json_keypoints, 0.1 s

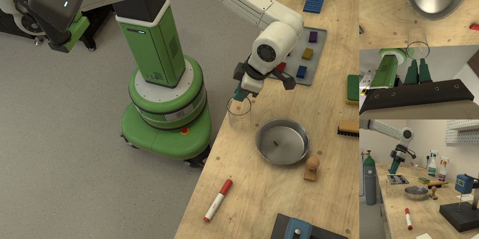R 282 547 1050, 6 -37 -93, 99 17 0, 9. Camera 801 751 1844, -41 -35 -84, -40 90 -18
{"arm": {"points": [274.2, 590.8, 1160.9, 267.5, 544.1, 1049.6, 296.2, 549.1, 1049.6]}}

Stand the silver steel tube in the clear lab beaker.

{"arm": {"points": [276.7, 581.4, 1202.0, 246.3, 549.6, 1085.1, 314.4, 561.5, 1084.6]}}
